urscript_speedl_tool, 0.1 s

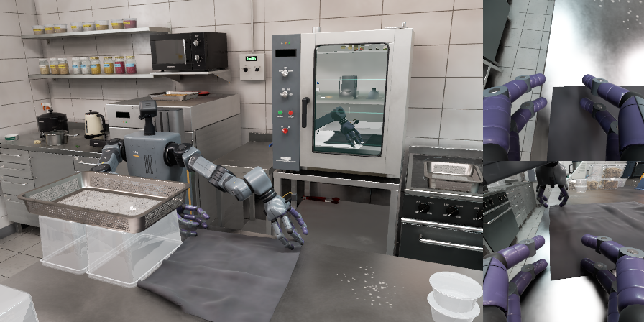R -190 673 1440, 86 26 -44, -45 0 -89, 57, tips 22 -38 176, 22 38 176, -22 39 176, -22 -38 176. L 187 675 1307, 54 82 -20, -34 0 -94, 58, tips 22 38 176, 22 -38 176, -22 -38 176, -22 39 176. Camera 705, -1 27 96, 100 3 0

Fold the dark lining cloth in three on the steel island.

speedl(in_tool([0.000, 0.001, 0.000, 0.00, 0.00, 0.00]), a=5) # right
rq_move(161) # right
set_thumb([0.000, 0.026, 0.000]) # right
set_index([0.000, -0.022, 0.000]) # right
set_middle([0.000, -0.020, 0.000]) # right
set_ring([0.000, 0.022, 0.000]) # right
speedl(in_tool([0.000, 0.001, 0.000, -0.01, 0.02, -0.01]), a=5) # left
rq_move(161) # left
set_thumb([0.000, -0.031, 0.000]) # left
set_index([0.000, 0.027, 0.000]) # left
set_middle([0.000, 0.029, -0.001]) # left
set_ring([0.000, -0.024, -0.001]) # left
